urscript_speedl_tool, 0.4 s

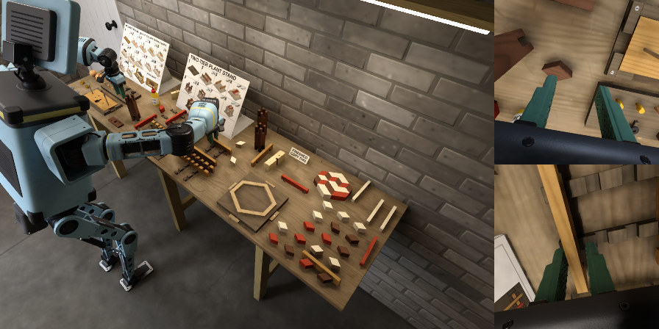R -164 1041 1111, 0 100 1, -66 0 -75, 22. L -670 962 1382, 0 100 0, -76 0 65, 44. Base. Camera 1076, 0 74 67, 100 0 0

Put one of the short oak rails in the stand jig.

speedl(in_tool([0.027, -0.006, 0.000, -0.02, 0.01, -0.02]), a=5) # right
rq_move(205) # right
speedl(in_tool([0.000, 0.000, 0.000, 0.00, 0.00, 0.00]), a=5) # left
rq_move(152) # left
set_base([0.000, 0.000, 0.000])
